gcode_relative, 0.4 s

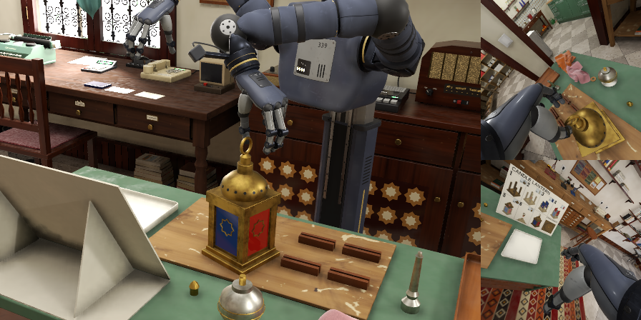R 473 -244 1155, 0 0 -100, 100 0 0, 96, tips 15 -12 123, 21 106 124, 4 106 125, -13 107 122, -28 104 102. L 595 232 1068, 0 0 -100, -1 -100 0, 47, tips 14 -16 125, 24 -77 126, 6 -77 126, -10 -40 66, -21 -39 59. Base. Camera 1368 899 1433, -68 -63 -37, -69 72 4

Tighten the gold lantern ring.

T2 G91 G1 X9.9 Y-15.7 Z5.0 A0.0 B0.0 C0.0 S44.9
T2 M100 (thumb) 1.9 1.1 -0.5
